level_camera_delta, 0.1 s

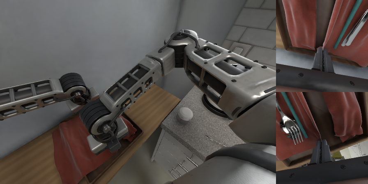R -85 414 133, 3 100 3, 82 -5 57, 2. L -230 407 294, -15 95 27, -74 7 -67, 2. Base. Head -22 45. Camera 450, 0 71 71, 100 0 0

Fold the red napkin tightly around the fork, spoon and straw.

R496490495503497497498 L496491496502500497498 B500500500 E500500
